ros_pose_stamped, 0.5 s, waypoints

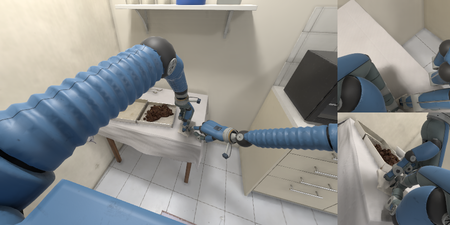R 749 -20 743, 29 21 -93, 50 80 34, 0, tips 56 124 151, 50 176 193, 9 64 103, -19 60 95. L 776 108 785, -44 0 -90, -88 18 43, 0, tips 26 -60 200, 31 -83 200, 11 -71 105, -19 -68 94. Camera 101 24 1479, 74 22 -64, 29 -96 0
right_pose: {position: {x: 0.7494, y: -0.0204, z: 0.7426}, orientation: {x: 0.280, y: 0.942, z: 0.145, w: 0.110}}
right_gripper: {position: 0.0000}
right_thumb: {thumb_x: 0.0558, thumb_y: 0.1241, thumb_z: 0.1514}
right_index: {index_x: 0.0500, index_y: 0.1757, index_z: 0.1934}
right_middle: {middle_x: 0.0093, middle_y: 0.0643, middle_z: 0.1031}
right_ring: {ring_x: -0.0186, ring_y: 0.0600, ring_z: 0.0945}
left_pose: {position: {x: 0.7760, y: 0.1083, z: 0.7850}, orientation: {x: 0.625, y: -0.748, z: -0.146, w: 0.171}}
left_gripper: {position: 0.0000}
left_thumb: {thumb_x: 0.0255, thumb_y: -0.0603, thumb_z: 0.1995}
left_index: {index_x: 0.0306, index_y: -0.0831, index_z: 0.2002}
left_middle: {middle_x: 0.0109, middle_y: -0.0712, middle_z: 0.1048}
left_ring: {ring_x: -0.0186, ring_y: -0.0676, ring_z: 0.0936}

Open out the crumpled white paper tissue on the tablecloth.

right_pose: {position: {x: 0.7498, y: -0.0196, z: 0.7321}, orientation: {x: 0.282, y: 0.941, z: 0.148, w: 0.116}}
right_gripper: {position: 0.0004}
right_thumb: {thumb_x: 0.0558, thumb_y: 0.1240, thumb_z: 0.1515}
right_ring: {ring_x: -0.0186, ring_y: 0.0600, ring_z: 0.0944}
left_pose: {position: {x: 0.7805, y: 0.1064, z: 0.7842}, orientation: {x: 0.625, y: -0.748, z: -0.146, w: 0.172}}
left_thumb: {thumb_x: 0.0265, thumb_y: -0.0707, thumb_z: 0.1969}
left_index: {index_x: 0.0314, index_y: -0.0756, index_z: 0.1987}
left_middle: {middle_x: 0.0110, middle_y: -0.0712, middle_z: 0.1045}
left_ring: {ring_x: -0.0185, ring_y: -0.0676, ring_z: 0.0937}
